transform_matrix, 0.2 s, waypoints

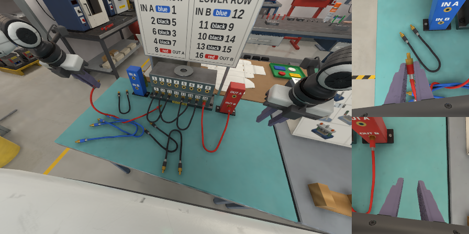R 464 -276 1009, 27 -8 -96, -28 -96 0, 30. L 527 463 1033, 41 0 -91, 1 -100 0, 15. Base. Head 10 52. Camera 144 13 1368, 61 11 -79, 17 -98 0
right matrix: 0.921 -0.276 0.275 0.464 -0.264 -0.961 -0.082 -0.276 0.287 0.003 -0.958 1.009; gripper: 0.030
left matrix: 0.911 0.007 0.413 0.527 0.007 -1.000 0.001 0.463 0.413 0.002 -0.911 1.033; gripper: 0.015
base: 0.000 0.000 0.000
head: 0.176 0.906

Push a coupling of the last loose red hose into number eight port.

right matrix: 0.921 -0.277 0.274 0.464 -0.264 -0.961 -0.083 -0.276 0.287 0.004 -0.958 1.008
left matrix: 0.910 0.155 0.384 0.523 0.142 -0.988 0.060 0.479 0.389 0.000 -0.921 1.021; gripper: 0.000
head: 0.175 0.905
